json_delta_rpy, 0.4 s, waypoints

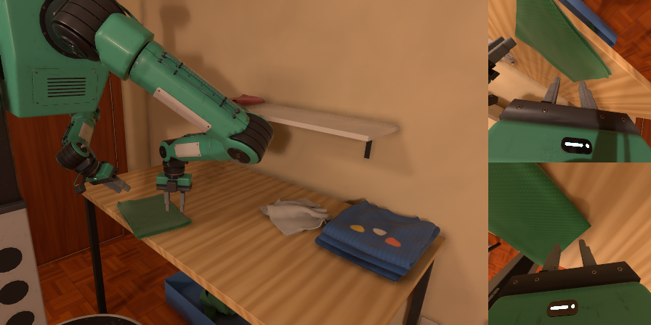R 357 -105 74, 1 3 -100, 67 -74 -1, 38. L 263 82 110, 69 -8 -71, -26 90 -35, 38. Base. Camera -225 -965 584, 69 65 -32, 69 -72 4

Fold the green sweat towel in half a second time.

{"right": {"position": {"x": 7.3, "y": -6.4, "z": -1.7}, "rotation": {"roll": 1.1, "pitch": 0.5, "yaw": -9.7}}, "left": {"position": {"x": -28.5, "y": -21.5, "z": -7.0}, "rotation": {"roll": 20.9, "pitch": -9.7, "yaw": -14.7}}, "base": {"forward": 0.2, "left": 0.0, "turn_left": 0.0}}
